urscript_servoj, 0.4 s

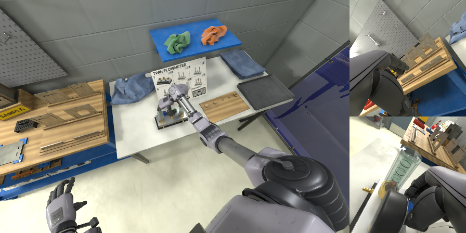R joints 31 11 71 49 -87 -58, 581 -246 883, -6 11 -99, 50 86 7, 17, tips 15 30 124, 22 61 125, 5 62 125, -12 43 56, -28 40 51. L joints -21 21 136 2 -49 14, 433 322 1016, 48 6 -88, -88 8 -47, 96, tips 15 12 123, 26 -105 124, 5 -106 125, -16 -106 122, -40 -102 103. Torso joints 520. Base. Head -39 62. Camera 210 -40 1614, 36 -29 -88, -63 -78 0
servoj([0.5401, 0.1985, 1.2405, 0.8500, -1.5175, -1.0170]) # right
rq_move(209) # right
set_thumb([0.015, 0.030, 0.124]) # right
set_index([0.022, 0.061, 0.125]) # right
set_middle([0.005, 0.062, 0.125]) # right
set_ring([-0.012, 0.043, 0.056]) # right
set_little([-0.028, 0.040, 0.051]) # right
servoj([-0.3698, 0.3635, 2.3702, 0.0275, -0.8556, 0.2430]) # left
rq_move(0) # left
set_thumb([0.015, 0.012, 0.123]) # left
set_index([0.026, -0.105, 0.124]) # left
set_middle([0.005, -0.106, 0.125]) # left
set_ring([-0.016, -0.106, 0.122]) # left
set_little([-0.040, -0.102, 0.103]) # left
set_torso([0.520])
set_base([0.000, 0.000, 0.0000])
set_head([-0.6791, 1.0837])

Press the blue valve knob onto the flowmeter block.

servoj([0.5378, 0.1994, 1.2381, 0.8498, -1.5141, -1.0199]) # right
rq_move(249) # right
set_thumb([0.016, 0.040, 0.121]) # right
set_index([0.022, 0.058, 0.124]) # right
set_middle([0.005, 0.055, 0.122]) # right
set_little([-0.027, 0.040, 0.051]) # right
servoj([-0.3702, 0.3619, 2.3709, 0.0275, -0.8561, 0.2416]) # left
set_base([0.000, 0.000, -0.0004])
